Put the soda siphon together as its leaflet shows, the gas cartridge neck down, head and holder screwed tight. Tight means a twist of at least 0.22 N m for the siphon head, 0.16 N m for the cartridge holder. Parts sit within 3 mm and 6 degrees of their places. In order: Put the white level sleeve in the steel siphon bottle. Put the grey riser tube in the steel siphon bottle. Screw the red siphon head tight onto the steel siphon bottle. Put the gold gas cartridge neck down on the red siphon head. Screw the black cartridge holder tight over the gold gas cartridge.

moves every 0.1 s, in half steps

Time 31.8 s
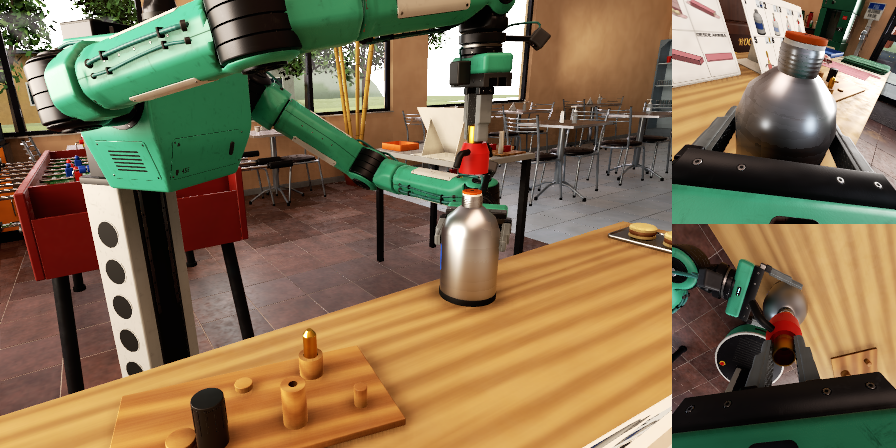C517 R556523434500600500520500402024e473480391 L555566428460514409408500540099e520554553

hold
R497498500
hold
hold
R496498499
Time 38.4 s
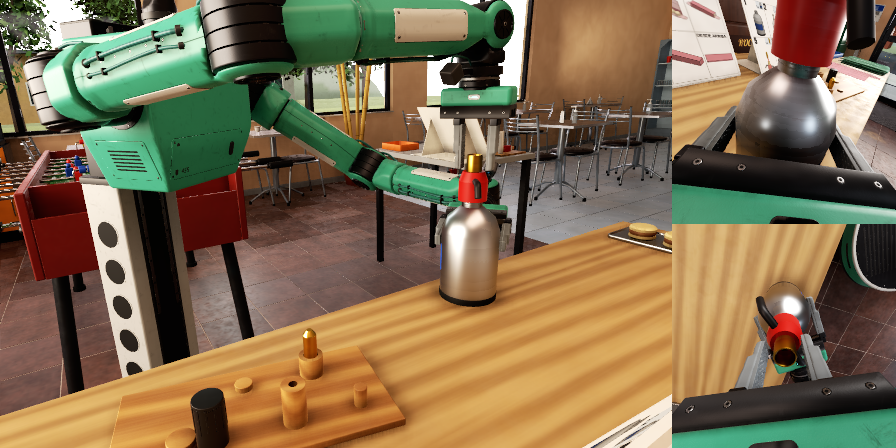C517 R556535433500600501410500544040e473484389 L555566429460513409408500540099e520554553

R499498501500376500500
R497498500500376497500
R497500500500376497500
R497500500499376499500
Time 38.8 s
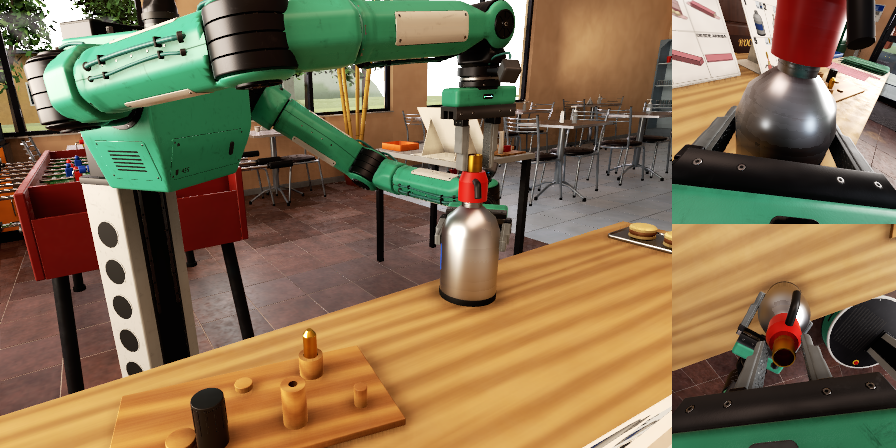C517 R556535433500600501409501458040e473485389 L555566429460513409408500540099e520554553

R497498500499374499500
R497498500500374500500
R497498500500374500500
R497498500499376499500
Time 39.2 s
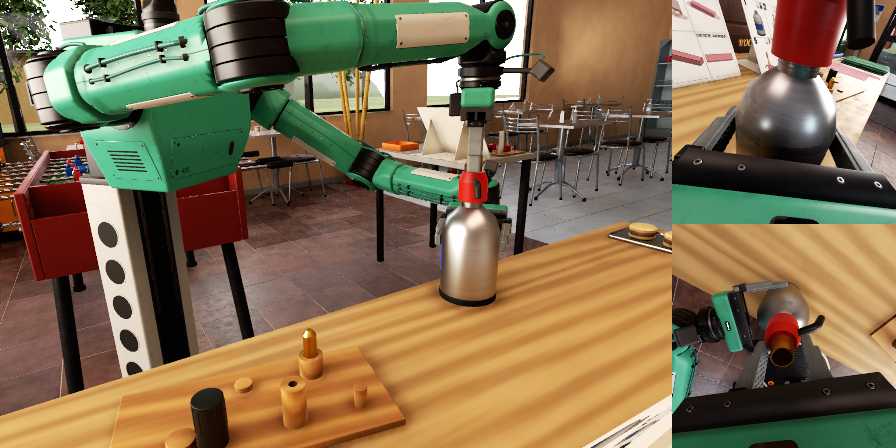C517 R556535433500600501477501403040e473487389 L555566429460513409408500540099e520554553

R497498500499384499500
R497498500499426499500
R499498501500470500500
hold
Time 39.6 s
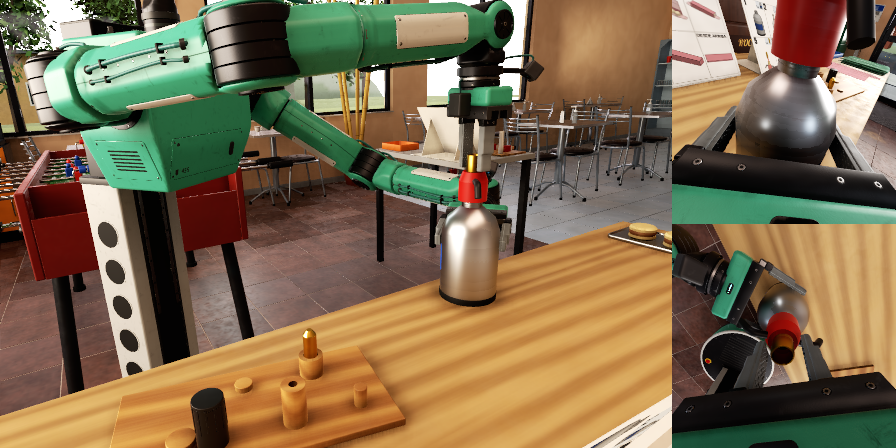C517 R556534433500600500532500405040e473487389 L555566429460513409408500540099e520554553

hold
R497500500500502500460
hold
hold
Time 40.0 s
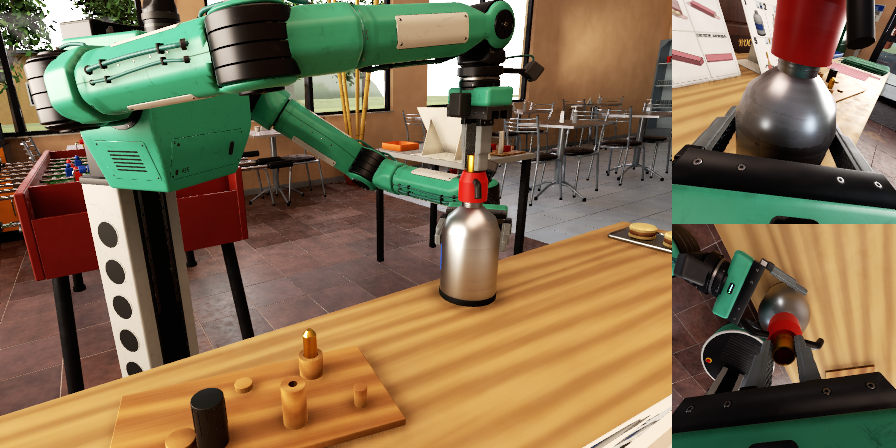C517 R556535433500600500532500405025e473487389 L555566429460513409408500540099e520554553

hold
R497498497500508500500
R497498497500550500500
R497500497500596500500e500490503
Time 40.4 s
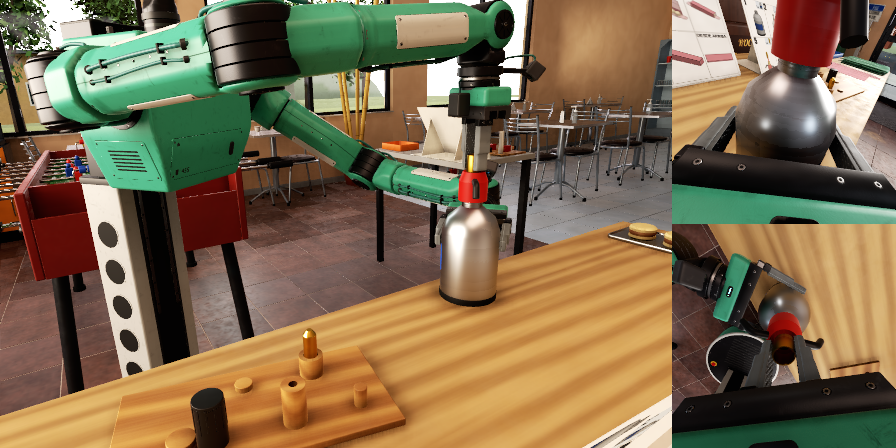C517 R556535433500600500518500402025e473487389 L555566429460513409408500540099e520554553

R497500497500618500500
R497500497499624501500
R497500497499626501500
R496500499499628501500
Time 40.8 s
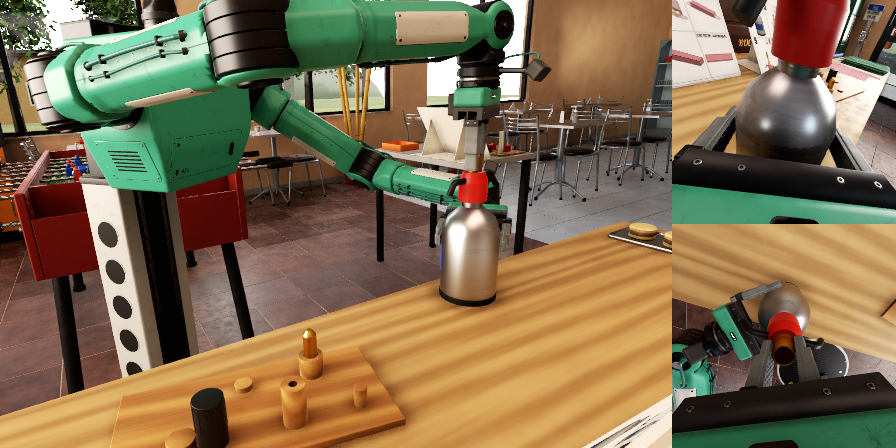C517 R556535433500600500437500422025e473485389 L555566429460513409408500540099e520554553

R496498499500628500500
R496498499500626500500
R496498499500624500500
R496498499499626501500
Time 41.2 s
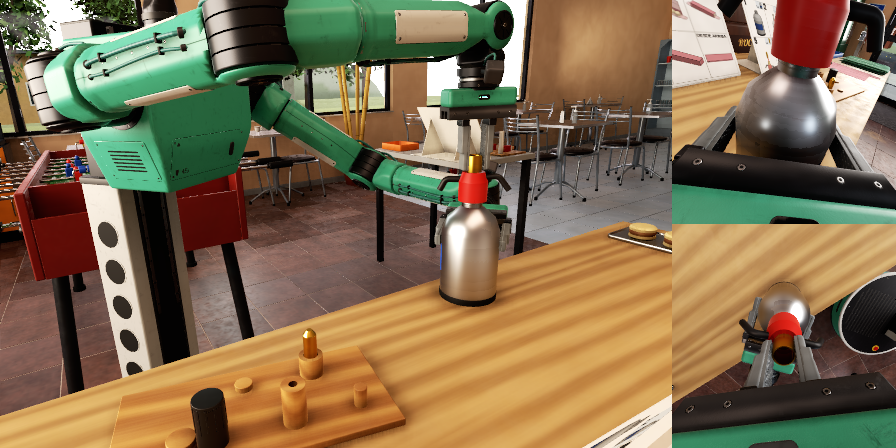C517 R556535433500600500400500501025e473484389 L555566429460514409408500540099e520554553

R497498500499626501500
R497498500499626501500
R497498500500626500500
R497498500500624500500
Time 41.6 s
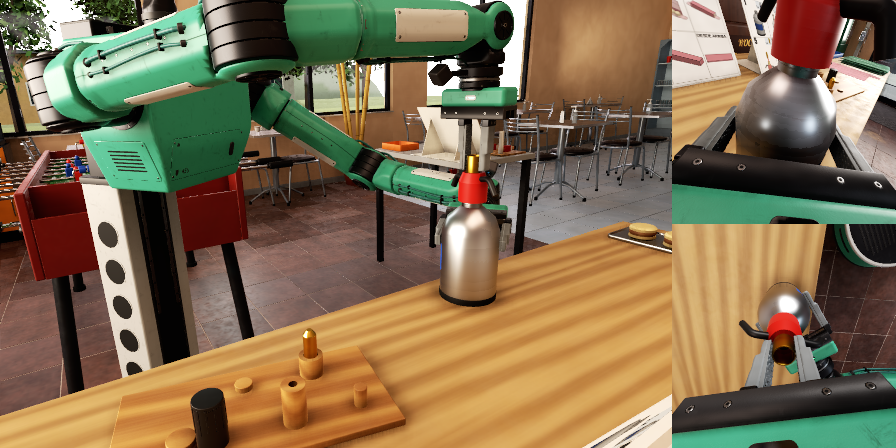C517 R556535433500600500439500579025e473483390 L555566429460513409408500540099e520554553

R497498500500624500500
R497498500500626500500
R497498500500624500500
R499498499501624501500
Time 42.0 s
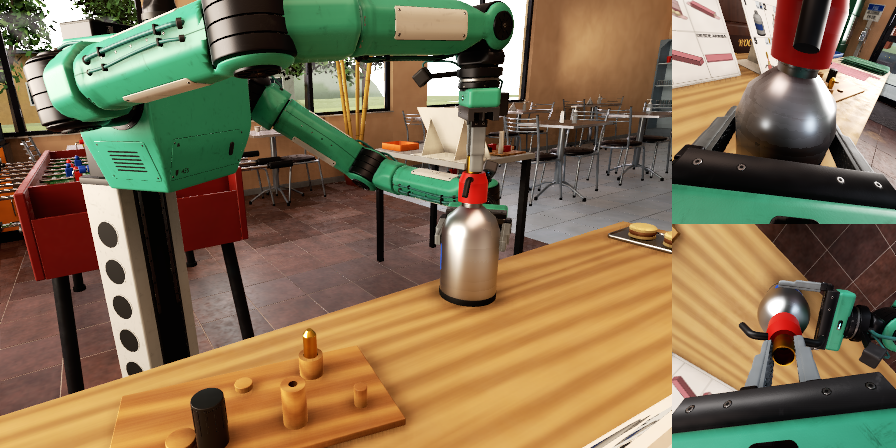C517 R556535433500600500523500597024e473481390 L555566429460513409408500540099e520554553

R499498499501624501500
R499498499500624500500
R499498499500624500500e503488509
R499498499500624500500
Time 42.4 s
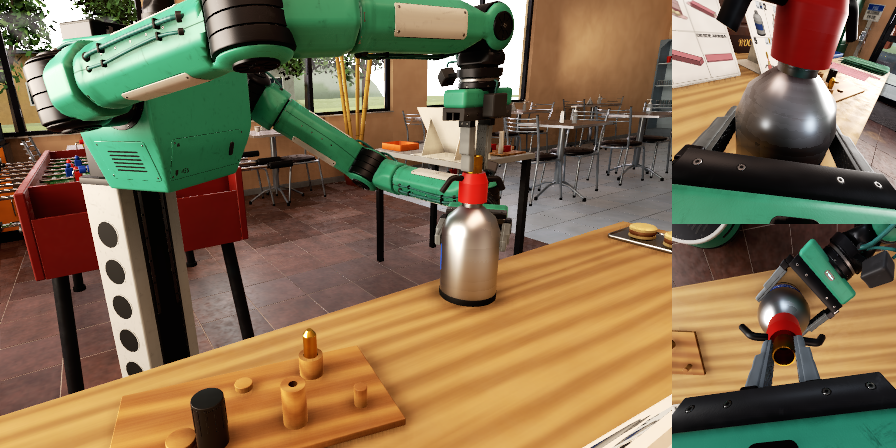C517 R556535433500600500591500542024e473479390 L555566429460513409409500540099e520554553

R499498499500624500500
R499498499500624500500
R497498497500624500500
R497498497500618500500
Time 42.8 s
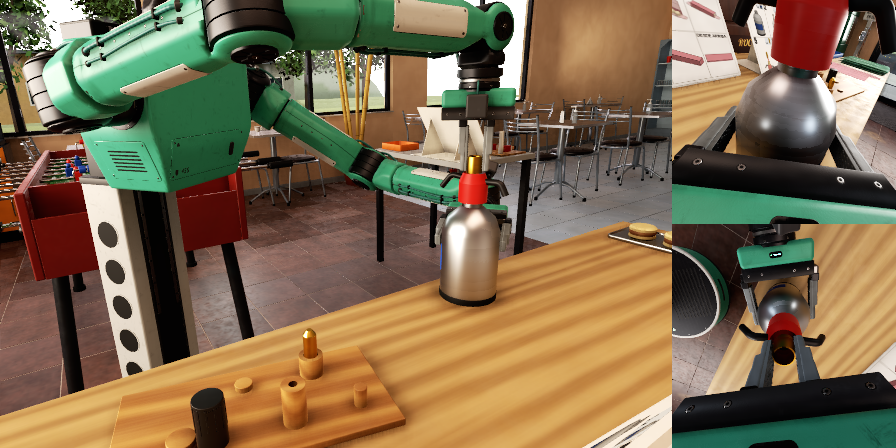C517 R556535433500600499590500456024e472477391 L555566429460513409409500540099e520554553

R497498497500576500500
R497498497500530500500
hold
hold
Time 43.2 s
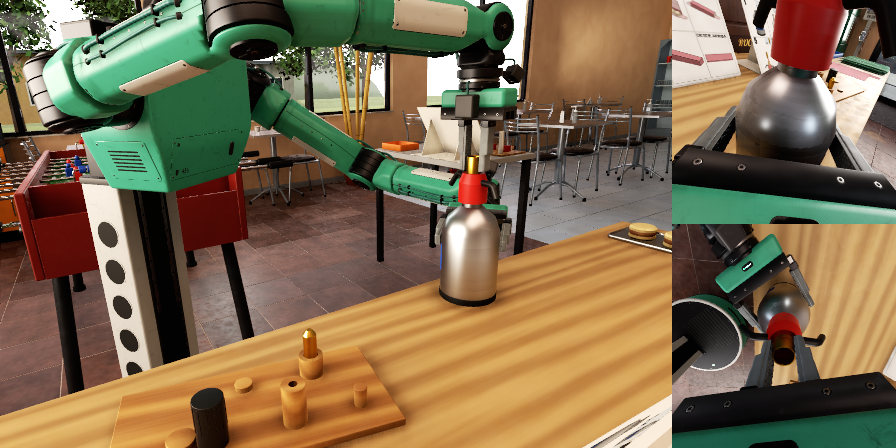C517 R556535433500600499570500429024e472476391 L555566429460513409409500540099e520554553

R497498497500450500516
R497498497501400499500
R499498499501376499500
R499498499500376500500
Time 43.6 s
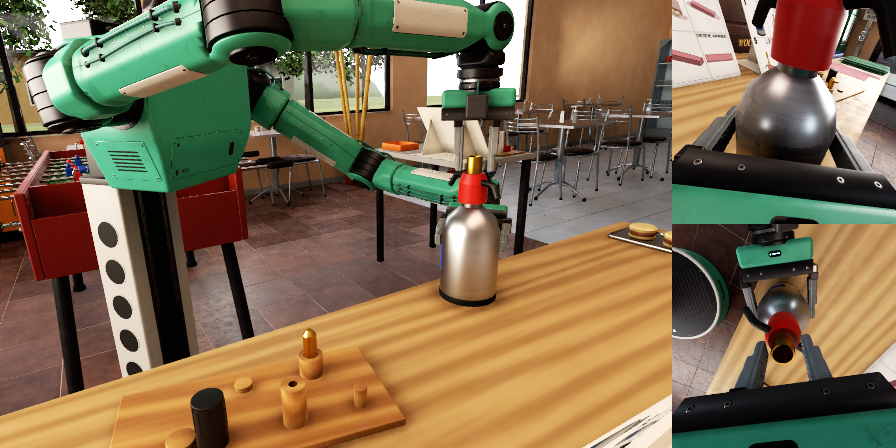C517 R556535432501600500597500477040e472478390 L555566429460513409409500540099e520554553

R499496501500376500500
R499498501500376497500
R499498501500374497500
R497500500499376499500
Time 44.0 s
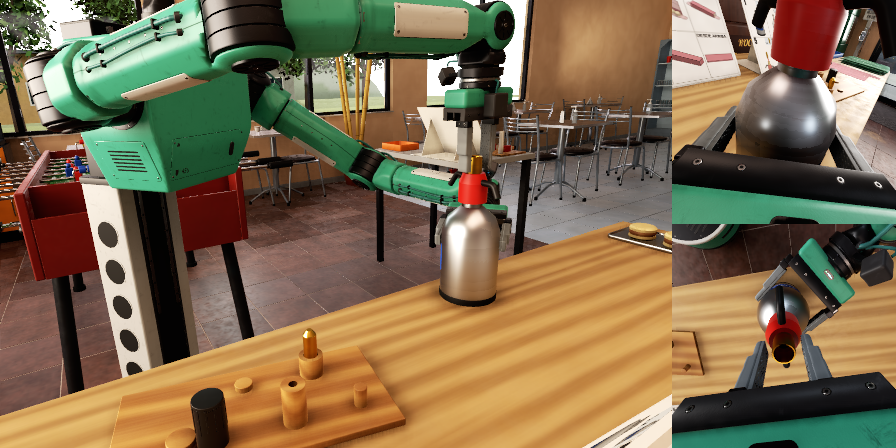C517 R557535433501600500579499561040e472480390 L555566429460513409408500540099e520554553

R497498500500374500500
R497498500501374499500
R497498500501376499500
R497498500501376499500
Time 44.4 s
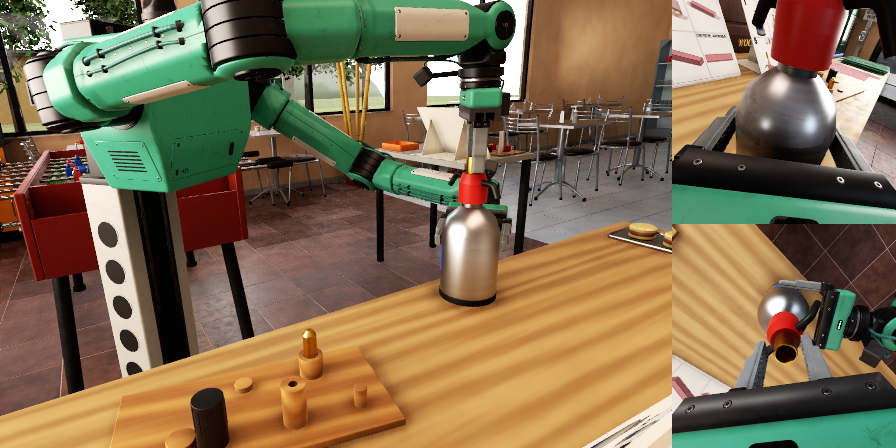C517 R557535433500600501501499600040e473483389 L555566429460513409408500540099e520554553

R497500500499376499500e503502506
R497498500500374497500
R497496500501376499500
R497498500500376500500
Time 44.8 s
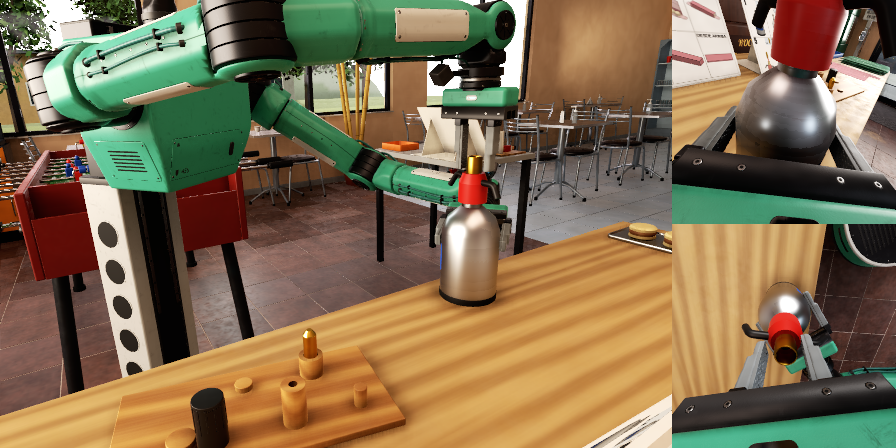C517 R556535433500600501422499563040e473483389 L555566429460513409408500540099e520554553

R499500501500374500500
R499498501501374499500
R497500500501376499500
R496498499500376497500
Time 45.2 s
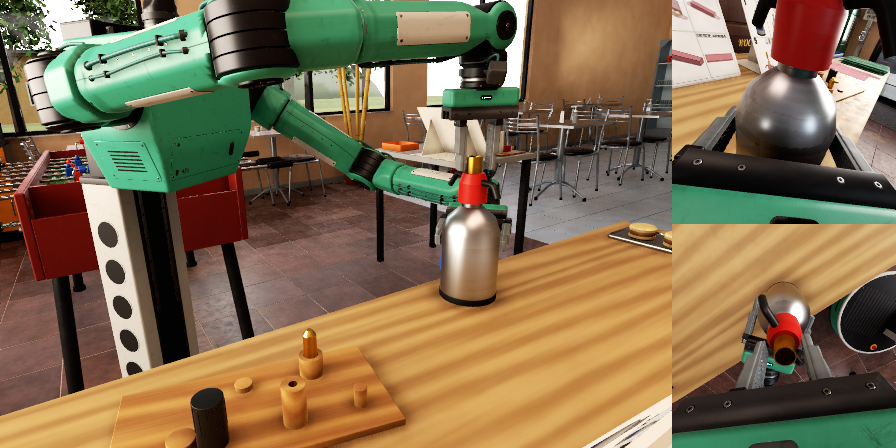C517 R557535433499600501402499479040e473485390 L555566429460513409408500540099e520554553

R497498500499374499500
R499498499500376500500
R497500500500376500500
R497498500501376499500
